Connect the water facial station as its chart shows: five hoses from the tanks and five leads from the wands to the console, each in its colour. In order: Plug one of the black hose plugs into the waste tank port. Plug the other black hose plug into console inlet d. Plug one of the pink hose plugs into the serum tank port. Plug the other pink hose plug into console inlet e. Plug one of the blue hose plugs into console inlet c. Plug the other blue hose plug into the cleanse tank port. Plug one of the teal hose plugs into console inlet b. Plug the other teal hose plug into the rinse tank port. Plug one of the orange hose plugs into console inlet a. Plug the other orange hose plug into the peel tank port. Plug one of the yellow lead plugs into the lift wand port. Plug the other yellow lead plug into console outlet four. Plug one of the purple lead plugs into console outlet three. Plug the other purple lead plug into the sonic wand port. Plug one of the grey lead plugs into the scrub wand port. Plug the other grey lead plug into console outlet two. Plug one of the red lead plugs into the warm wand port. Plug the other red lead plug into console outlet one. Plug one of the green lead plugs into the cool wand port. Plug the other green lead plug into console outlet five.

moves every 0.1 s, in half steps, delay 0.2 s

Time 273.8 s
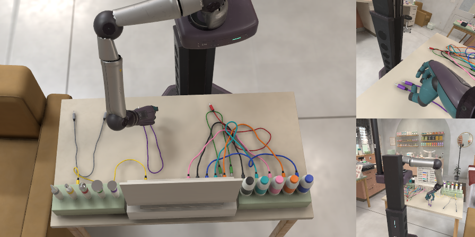C564 R459934468489593536596500528012t518528606i518567608m506543574r490540566l479539560e438819493

hold
hold
hold
R504498501
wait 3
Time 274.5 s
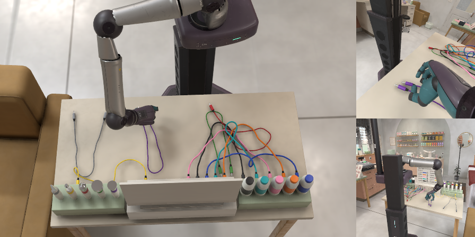C564 R459934468490593536596500527012t518528606i518567608m506543574r490540566l479539560e437819494

R493506514
R481516529
R466526549
R456534559
R460540554
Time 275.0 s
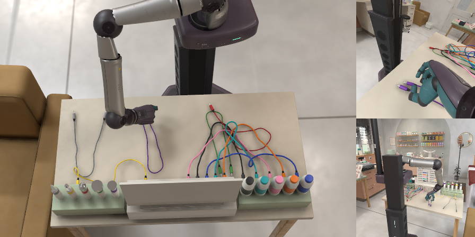C564 R458935470490593536596500527012t518528606i518567608m506543574r490540566l479539560e437820495

R472544537
R486538521
R495530509499500502500
hold
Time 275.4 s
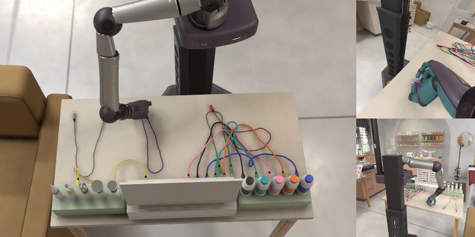C564 R451941479490593536596500527012t518528606i518567608m506543574r490540566l479539560e436824500

hold
R502502501
hold
hold
